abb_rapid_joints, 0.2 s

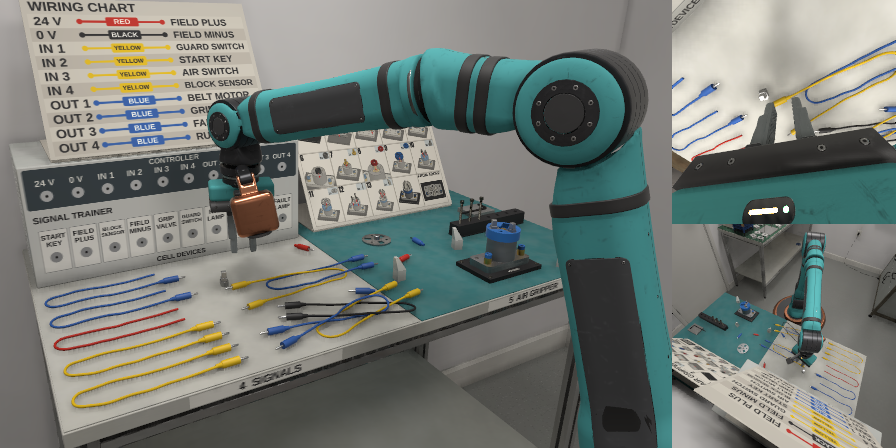R joints -43 12 92 0 76 -142, 584 487 78, 0 0 -100, 8 -100 0, 23. Base. Camera -397 497 485, 92 -17 -35, -17 -98 2
MoveAbsJ [-43.0,12.1,91.8,-0.2,75.9,-141.7], vmax, fine, tool0;
g_MoveTo 22.8;
Set_base [0.0,0.0,0.0];

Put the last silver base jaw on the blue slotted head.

MoveAbsJ [-45.1,14.7,90.2,-0.2,75.0,-146.4], vmax, fine, tool0;
